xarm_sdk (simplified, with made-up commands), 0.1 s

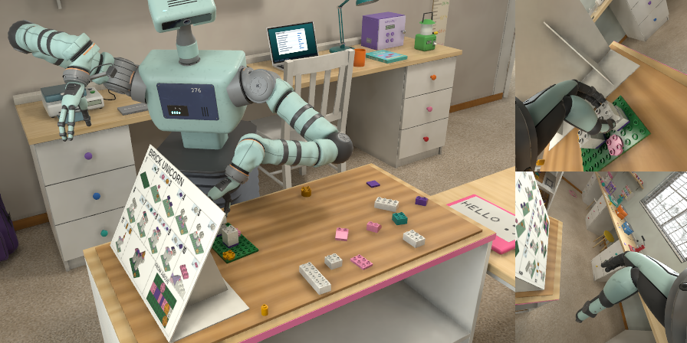R 515 -152 333, 3 0 -100, 100 0 3, 81, tips 13 -10 103, 18 89 104, 3 89 105. L 455 175 69, 2 -4 -100, -70 71 -4, 28, tips 13 -20 104, 20 -60 105, 5 -61 105. Base. Camera 1596 545 797, -87 -20 -45, -20 98 -4
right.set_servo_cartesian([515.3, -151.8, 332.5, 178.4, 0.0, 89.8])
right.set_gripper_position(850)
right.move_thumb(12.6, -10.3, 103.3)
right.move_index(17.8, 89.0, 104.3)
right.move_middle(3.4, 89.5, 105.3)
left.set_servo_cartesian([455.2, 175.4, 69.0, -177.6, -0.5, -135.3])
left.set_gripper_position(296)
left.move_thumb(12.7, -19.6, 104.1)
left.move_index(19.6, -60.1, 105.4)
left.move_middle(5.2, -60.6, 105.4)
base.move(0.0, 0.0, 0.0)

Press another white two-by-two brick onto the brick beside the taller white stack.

right.set_servo_cartesian([515.2, -151.8, 332.6, 178.4, 0.1, 89.8])
right.move_thumb(12.6, -10.2, 103.3)
left.set_servo_cartesian([454.8, 175.3, 62.4, -177.6, -0.6, -135.3])
left.set_gripper_position(143)
left.move_thumb(13.7, -25.2, 102.9)
left.move_index(19.6, -57.1, 104.8)
left.move_middle(5.2, -58.6, 104.5)
